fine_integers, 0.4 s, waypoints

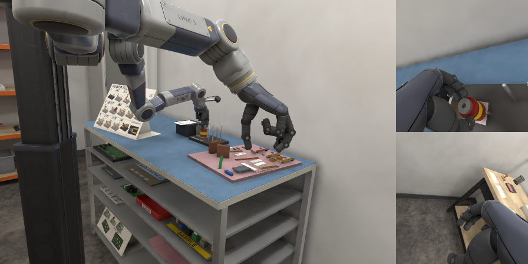R 492 -240 257, 1 0 -100, 100 0 1, 49, tips 15 14 125, 24 79 126, 6 78 125, -10 40 66, -21 40 60. L 384 662 80, 1 2 -100, -25 -97 -2, 35, tips 15 -22 125, 24 -71 125, 6 -72 125, -10 -41 66, -21 -39 60. Base. Camera 344 -817 428, 1 97 -25, 100 0 4
49168,-24025,25747,22167,22161,18,4910,1497,1444,12451,2390,7872,12556,587,7836,12540,-1023,3991,6641,-2118,3953,5964,38392,66211,8045,-30990,3989,-62,3450,1526,-2184,12461,2355,-7103,12533,592,-7165,12499,-975,-4071,6558,-2131,-3925,5969,0,0,0

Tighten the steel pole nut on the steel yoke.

49232,-24041,25715,22167,22164,3,4917,1508,1415,12448,2387,7875,12554,582,7753,12538,-1027,3992,6644,-2175,3964,5915,38550,66129,8045,-30928,4555,-22,2388,1526,-2784,12461,2355,-6604,12533,592,-6765,12499,-977,-4073,6534,-2114,-3939,5947,1,0,-3
